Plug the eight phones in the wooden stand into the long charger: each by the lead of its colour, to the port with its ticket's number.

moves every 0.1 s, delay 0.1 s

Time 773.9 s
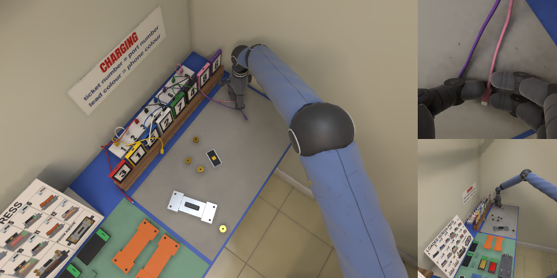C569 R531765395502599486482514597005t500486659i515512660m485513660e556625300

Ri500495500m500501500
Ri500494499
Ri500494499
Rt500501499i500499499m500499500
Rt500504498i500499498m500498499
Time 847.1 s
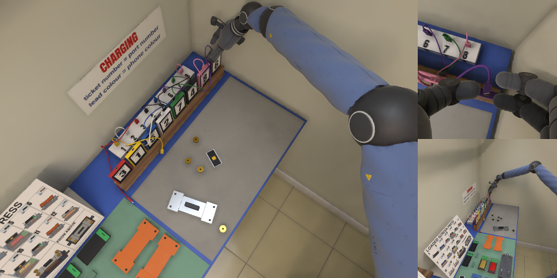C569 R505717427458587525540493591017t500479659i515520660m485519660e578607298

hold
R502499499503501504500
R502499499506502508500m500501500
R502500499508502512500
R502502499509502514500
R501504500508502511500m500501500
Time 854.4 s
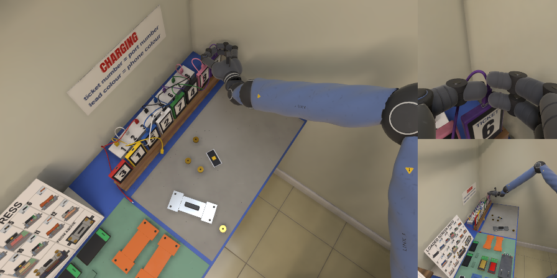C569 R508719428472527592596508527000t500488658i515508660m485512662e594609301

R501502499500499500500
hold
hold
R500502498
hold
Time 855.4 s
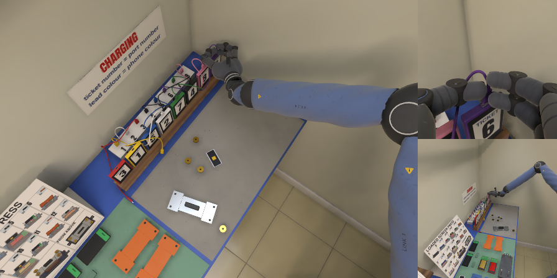C569 R509719428471527592596508528000t500488658i515508660m485512662e594609301

hold
R500504499
hold
hold
R500504498501499499500
R500505498501498499500
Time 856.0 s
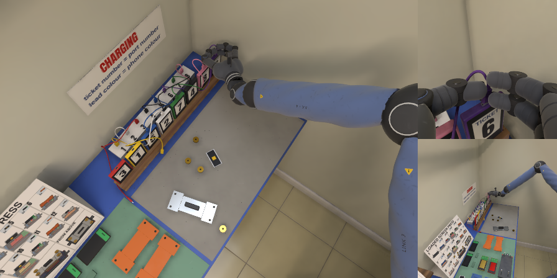C569 R508719428470527591595508529000t500488658i515508660m485512662e594608301

R500506497501497499500
R501506497502497499500
R500506497502497499500
hold
R500505498501499499500
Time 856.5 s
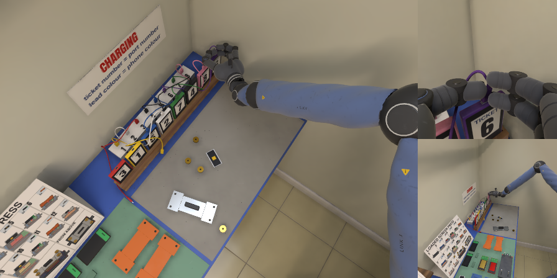C569 R508720427466525591594506533000t500488658i515508660m485512662e592608300

R500505498501500499500
hold
hold
R500504498501497499500e497508504
R500504497502494498500
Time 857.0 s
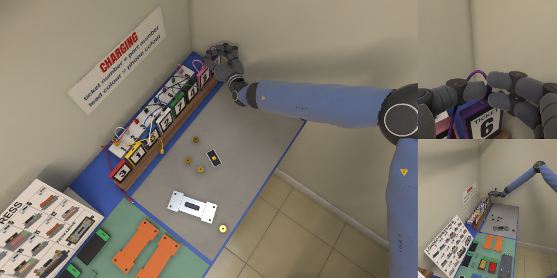C569 R508720427466524591594506534000t500488658i515508660m485512662e592608300

R500505497503492497500
R499505497504492497500
R499505497504493498500
R500506497503495498500
R500506497502497499500
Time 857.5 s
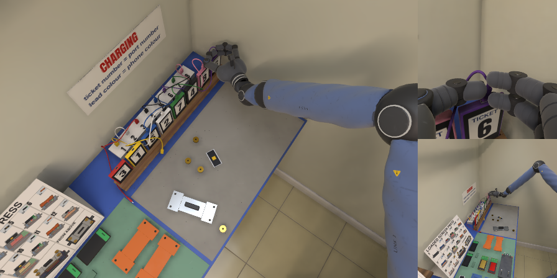C569 R508720427457521588590500544000t500488658i515508660m485512661e588607300

hold
hold
R500505498500496499500
R500505498501493499500
R500505498502491498500
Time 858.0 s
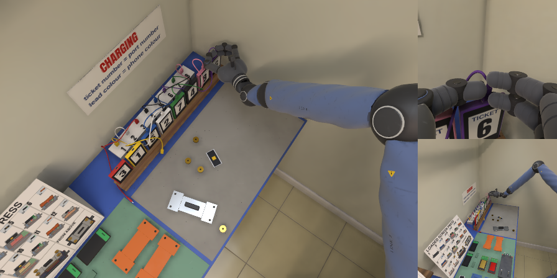C569 R508720427453520586587498549000t500488658i515508659m485512661e586607299

R500505497503491498500
R500505497502493499500
R500506498501496500500
hold
hold
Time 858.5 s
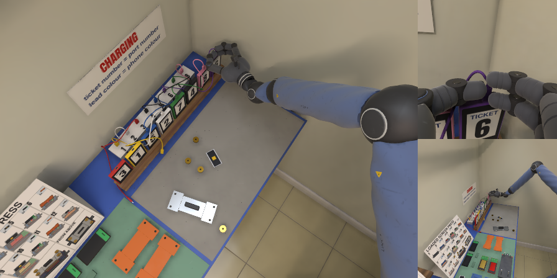C569 R507720426445518581582494557000t500487659i515508659m485512661e583609300

R500503498
R501500499t500504496i500499498m500494496
R501500499500499500500t500496499i500507500m500502498
Rt500491501i500512501m500508499
R502499497t500491502i500512502m500508500
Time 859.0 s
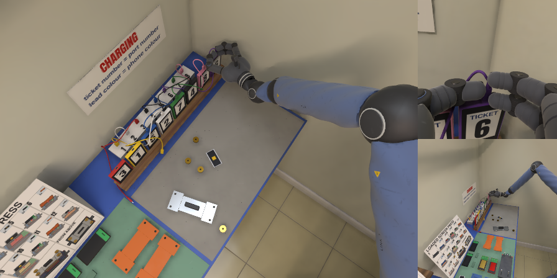C569 R507721426444518581581494558007t500484658i515513659m485514659e583608299

R504497494t500492501m500509501
R507494490500499500500t500495500i500503500
R509491487499498499500
R512488483498497498500t500500499m500499500
R513485479496494496500t500502500
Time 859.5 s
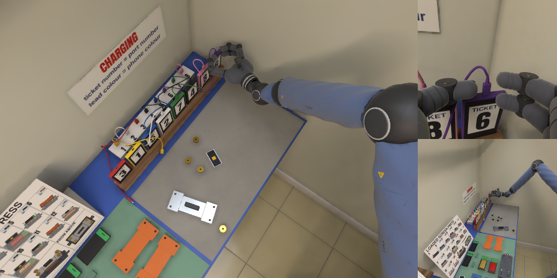C569 R511718421442521579580493560023t500476658i515520660m485522660e584602296

R513483475494491493500e502478487
R512482474492489492500e502477485
R510485479493491494500
R507490487495493496500
R503495494
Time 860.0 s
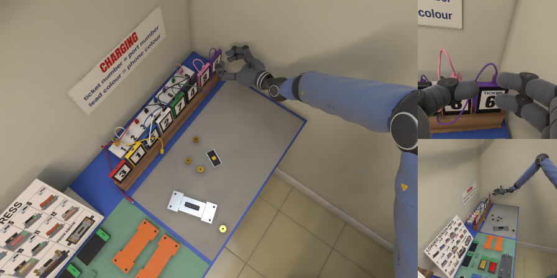C569 R516711410434535567569493572020t500478659i515521660m485521660e584589288

hold
hold
hold
hold
hold
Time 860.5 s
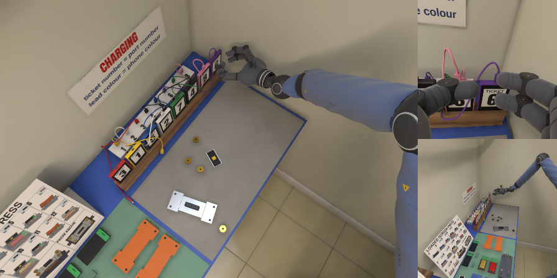C569 R516711409434536566568493573020t500478659i515521660m485521660e584589288

hold
R501498499
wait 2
R500499490499500499500
R497500479497500498500
R493500462496501496500
R490501448494501494500
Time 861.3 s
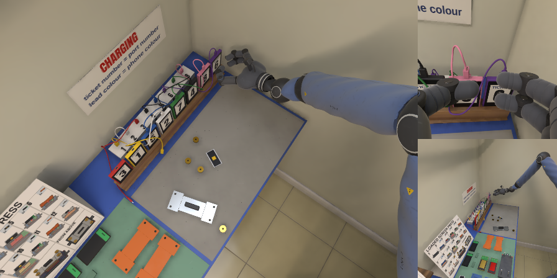C569 R514712401435540565569493573020t500478659i515521660m485521660e583584283

R487503440493502494500
R484506438493502494500
R478509440494503495500
R472512442495504496500e473487479
R469515444495505497500
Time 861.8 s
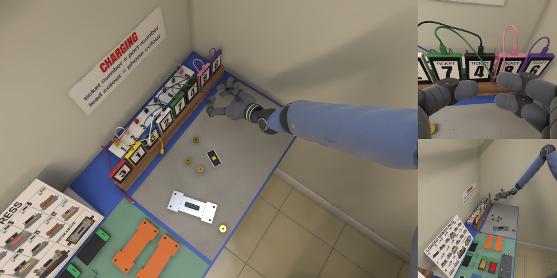C569 R504717369443552563572495569020t500478659i515521660m485521660e573570268

R468516445496505497500e495499497
R467515445497505497500e515506512
R468513447497506498500e499508509
R467515448497506498500e470509499
R464518449498506498500e453512494
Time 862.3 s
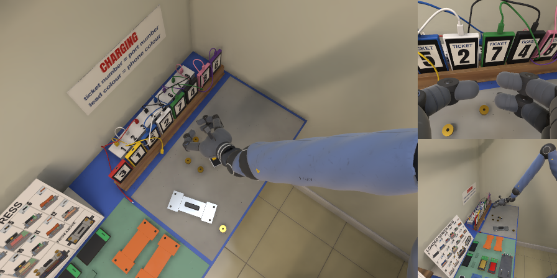C569 R486726340451558565578495562020t500478659i515521660m485521660e568571267

R464523457498508499500e446520497
R466527466498510500500e448530505
R469530476499510501500e454539513
R472531484500509502500e464547523
R477531491501507503500e479554535
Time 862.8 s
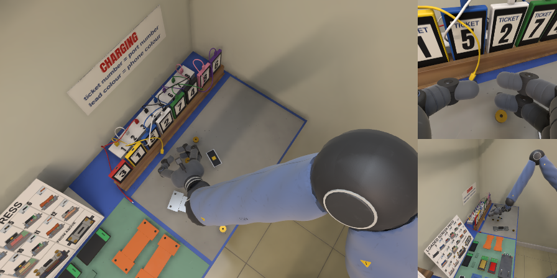C569 R468741325462559571587497549020t500478659i515521660m485521660e545586270

R483528499501505503500e490553536
R490522504502502503500e492540524
R495513504
R499507501502500502500
R501502500
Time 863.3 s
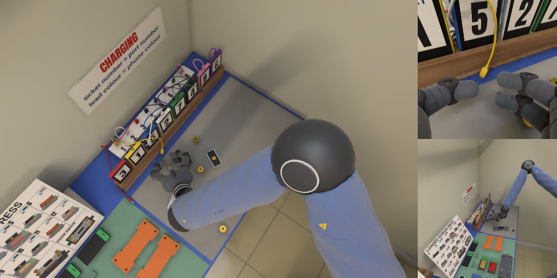C569 R462752325463556574590500545020t500478659i515521660m485521660e540602280

hold
hold
hold
R499499503498497501500m500499500
R498501508496495503500t500502499i500498499m500498499
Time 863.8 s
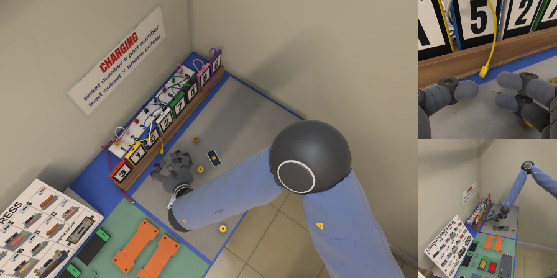C569 R462753326462556573589501546020t500478659i515521660m485520660e542602281

R497503513494492506500t500500499i500499500m500499500
R495504517492489508500t500502499i500498499m500498499
R494505518491488508500t500500501i500500501m500499500
R494505517492489507500t500501500i500499500
R493504514495492506500t500500501i500500501m500500501
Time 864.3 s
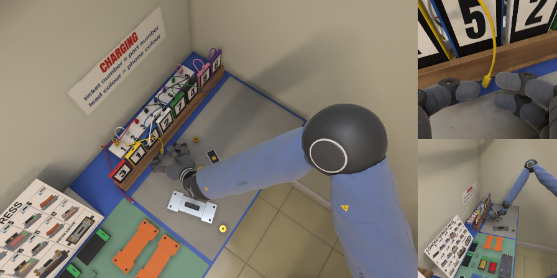C569 R458757335444559558579517558017t500479658i515519660m485518660e556602288

R494504509
R494504506499498502500
R495504504
R496503504
R497501503
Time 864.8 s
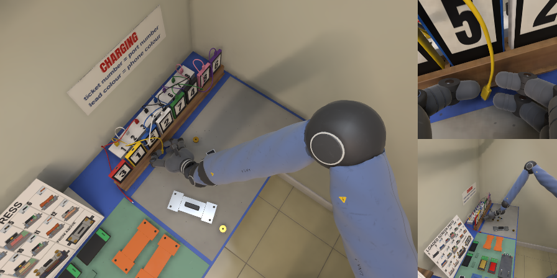C569 R454760339440559555576521561017t500479659i515519660m485519661e557606291

hold
hold
hold
R501500498
R501501498
hold
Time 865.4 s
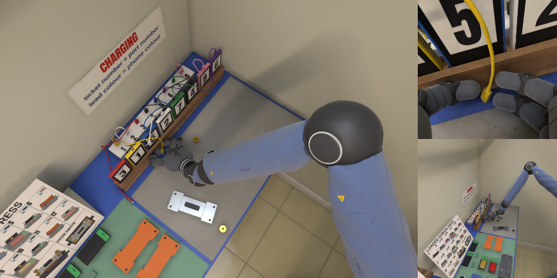C569 R454760339440558555576521561017t500479659i515519660m485519661e557607291

hold
Rt500504500i500495500m500495500
Rt500505500
Rt500505500i500495500m500494500
Rt500504500i500495500m500494500
Rt500504500i500495500m500494500
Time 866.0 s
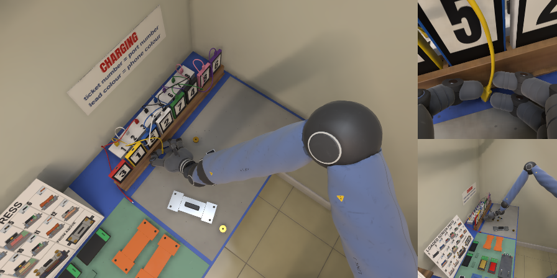C569 R454761339440559555576521561007t500484659i515514660m485514661e556607291

Rt500499500i500494500m500499500
Ri500494499m500500499
Ri500494499
R500498499i500494499
Ri500494499
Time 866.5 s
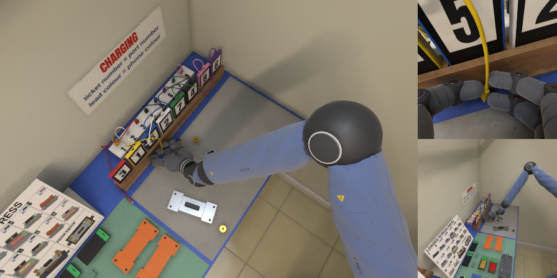C569 R454761339440559555576521561004t500483659i515509661m485511660e557607291

Ri500494499
Rt500504498i500499499m500498499
Rt500505497i500498498m500497498
Rm500497499
Rt500505498
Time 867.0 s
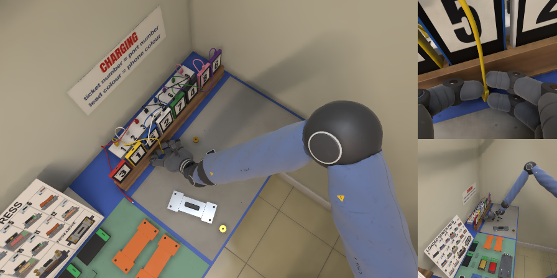C569 R454761339440558555576521561002t500484659i515507660m485511659e557607291

Rm500497499
Ri500497499
R503497498500501499500t500505498m500497499
R505496495499502498500t500503499i500498500
R508494491497503497500m500498500
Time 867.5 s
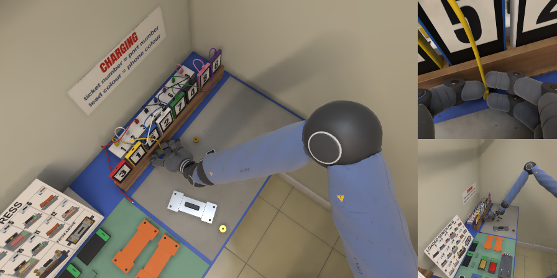C569 R454760338441559555577521560000t500486659i515506659m485510659e557606290

R510493487496504496500
R511491486496505496500e498491494
R511492487496505496500e497492494
R509495491496504496500t500503498i500497499e497495496
R506496494m500497499
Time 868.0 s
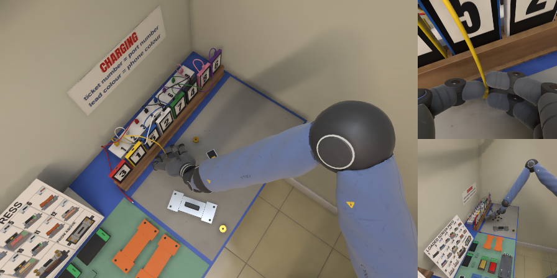C569 R460758332449567555583520553000t500486659i515506660m485510660e557599287

R504497496499501499500m500498499
R502498498500501499500t500502499i500498499
hold
hold
hold
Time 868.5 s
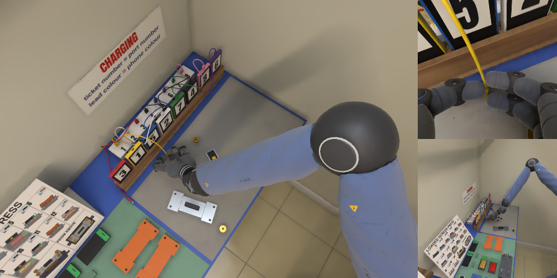C569 R460758331452568555584519551000t500486659i515506660m485510660e556599286

hold
R503497497495501499500
R504497494490502497500
R507496489483503495500
R508497486476504492500t500503499
R509497485472505490500i500497498m500497498
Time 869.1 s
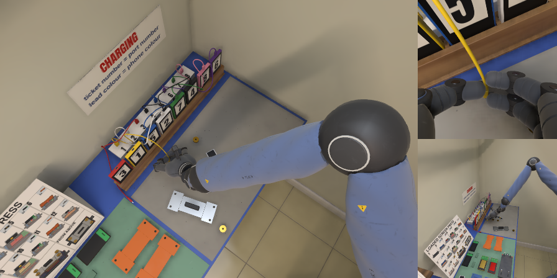C569 R463758328457580542587523544000t500486659i515506660m485510660e562595286

R508499484471506489500t500504498
R506503485472506489500i500496498
R503505488475506489500t500505498e495523513
R501506494482504492500e491522511
R500505499489503495500m500496498
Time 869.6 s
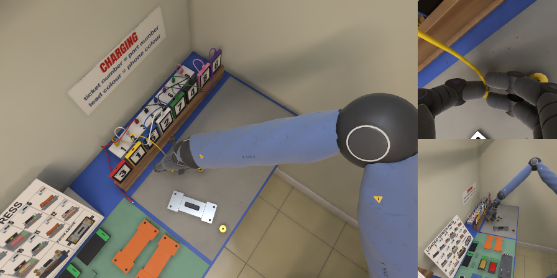C569 R465760320476597503595523523000t500487659i515506660m485510660e565601290

R501504501494501497500t500503498i500497498m500497498
R501502502t500502499i500498499m500498499
hold
hold
hold
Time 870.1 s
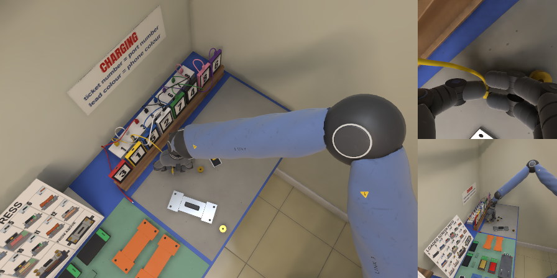C569 R465762320480598495596521520000t500487659i515506661m485510660e564603292

hold
Rt500502499
Rt500499499i500502499m500501500
Rt500494500i500510500m500508500
Rt500490500i500515499m500511500
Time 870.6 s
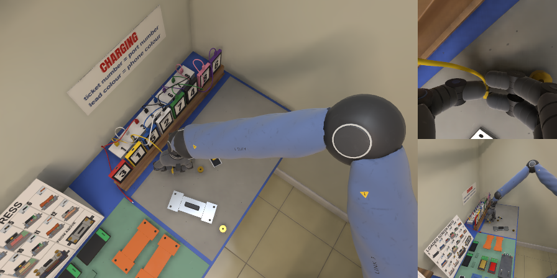C569 R465762320480598495596521520000t500486658i515507660m485510660e563603292

Rt500491501i500513500m500510500
Rt500495500m500506500
hold
Ri500502500
hold
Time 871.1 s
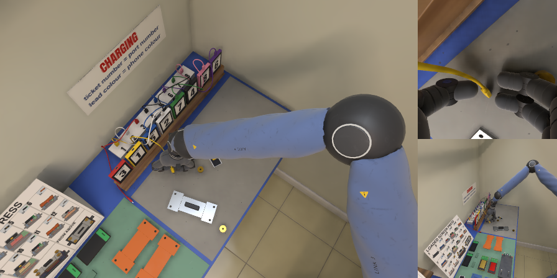C569 R465762320480598496596521520022t500476658i515521660m485522660e563603292

hold
hold
hold
hold
R501496499
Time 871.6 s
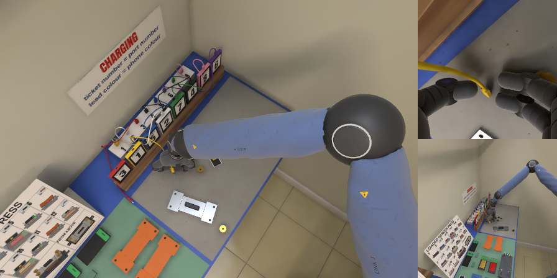C569 R465762320480598496596521520023t500476658i515522660m485522660e563603292

R501494499501500499500
R501490498502500495500
R500488495502500490500
R500487494503500487500
R500489494503500487500
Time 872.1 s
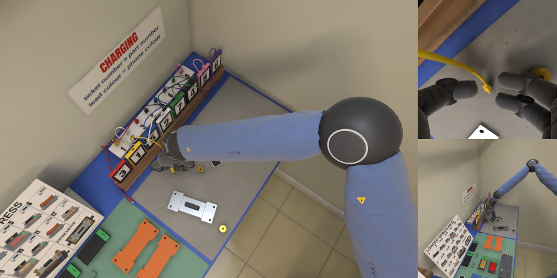C569 R465759319489599498597511520023t500476658i515522660m485522660e554599286

R500492496502500491500
hold
hold
hold
R501498499504500498500t500503500i500497500m500498500
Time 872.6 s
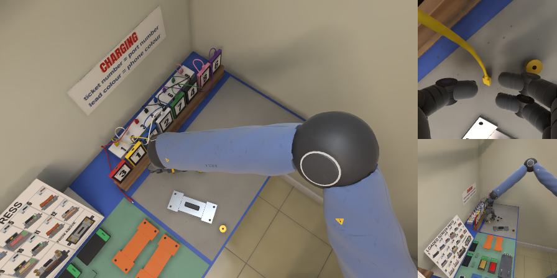C569 R466757318500600500598500521023t500476658i515522660m485522660e548598282

R499498498508500496500i500499500m500499500
R497497496515501493500t500502500i500498500m500498500e468503482
R497498496521501490500e461509480
R497499495523500488500t500499500i500500501m500501500e455517480
R497499496524500488500t500501499i500499499m500499499e452523481
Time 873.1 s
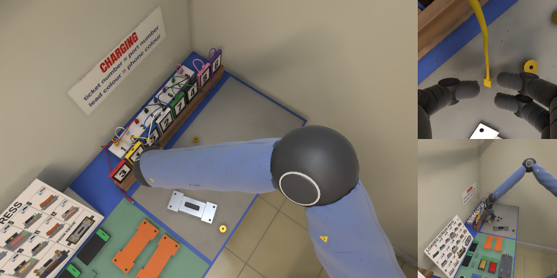C569 R465757318512596524597484518019t500479658i515520660m485520660e532599272

R498499498522500489500t500500501i500499500m500499500e454525481
R500501499518500491500t500500501m500499500
R501504500513500494500
R502505502508500496500
R504505504505500498500t500500499
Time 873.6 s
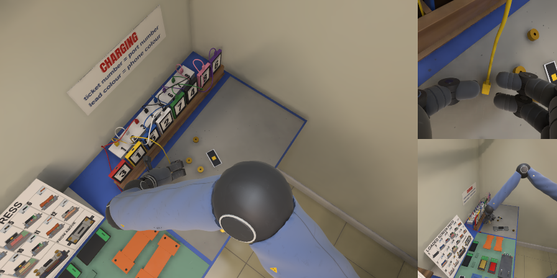C569 R464758319526581552593464509018t500479659i515520660m485519660e514606262

R504505504503500499500
R503504502503500499500
R502502501
R501500500
hold
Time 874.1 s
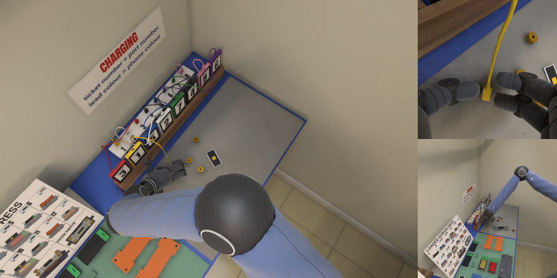C569 R465761320528578556592461507018t500479658i515520660m485519660e511609260

hold
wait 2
Rt500505500i500495500m500496500
hold
R502498498i500495500m500496500
Rt500503500i500495500m500496500
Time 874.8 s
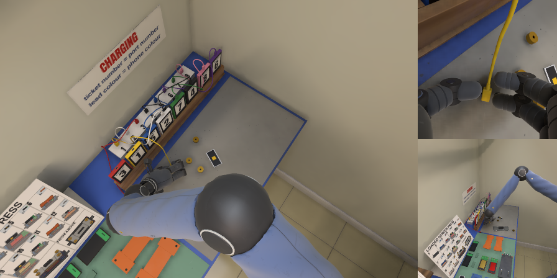C569 R465761320528578556592462508010t500483658i515516660m485516660e511609260

Rt500503500i500495500m500496500
Rt500503500i500495500m500496500
Rt500499500i500495500m500501500
Ri500494500m500501500
Ri500494499
